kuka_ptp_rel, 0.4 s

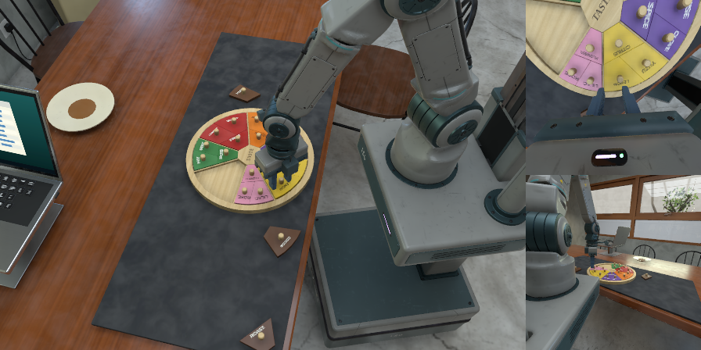R joints -16 22 -20 138 21 22 44, 391 -12 801, 0 0 -100, -91 -41 0, 31. Torso joints 449. Base. Camera 499 556 1661, -7 -56 -82, -99 13 -1

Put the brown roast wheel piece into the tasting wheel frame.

PTP_REL {A1 -13.96, A2 2.02, A3 0.36, A4 -6.40, A5 -2.39, A6 4.28, A7 11.57}
GRIP(46.2)
